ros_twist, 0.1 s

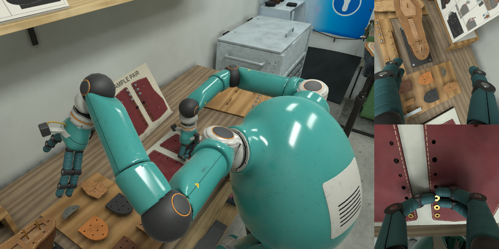R 325 150 841, 0 0 -100, 32 -95 0, 1, tips 0 -11 128, 12 6 129, -12 9 129. L 243 625 1129, 20 54 -82, 98 -7 19, 126, tips 0 75 145, 12 -74 147, -12 -74 147. Base. Camera -338 676 1611, 64 -50 -58, -62 -79 0

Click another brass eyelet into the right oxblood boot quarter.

right_twist: {linear: {x: 0.000, y: 0.000, z: 0.030}, angular: {x: 0.00, y: 0.00, z: 0.00}}
right_gripper: {position: 0.000}
right_thumb: {thumb_x: 0.000, thumb_y: 0.000, thumb_z: 0.000}
right_index: {index_x: 0.000, index_y: 0.000, index_z: 0.000}
right_middle: {middle_x: 0.000, middle_y: 0.000, middle_z: 0.000}
left_twist: {linear: {x: 0.000, y: 0.000, z: 0.000}, angular: {x: 0.00, y: 0.00, z: 0.00}}
left_gripper: {position: 0.126}
left_thumb: {thumb_x: 0.000, thumb_y: 0.000, thumb_z: 0.000}
left_index: {index_x: 0.000, index_y: 0.000, index_z: 0.000}
left_middle: {middle_x: 0.000, middle_y: 0.000, middle_z: 0.000}
cmd_vel: {linear: {x: 0.000, y: 0.000}, angular: {z: 0.00}}
